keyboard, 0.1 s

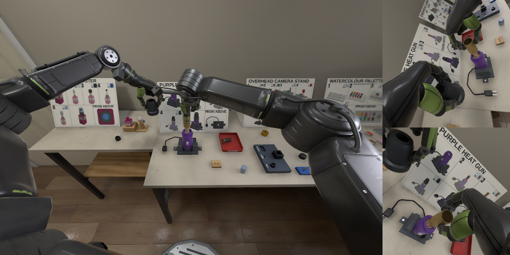R -18 338 452, 0 100 0, -3 0 100, 25, tips 15 27 124, 24 67 125, 6 67 124, -10 43 56, -22 42 51. L -176 299 499, 0 100 0, -89 0 -45, 35, tips 15 -21 124, 24 -70 125, 6 -72 125, -10 -43 55, -22 -42 51. Base. Camera 548, 0 66 76, 100 0 0

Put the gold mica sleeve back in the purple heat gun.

R> f8 x15 L> x15
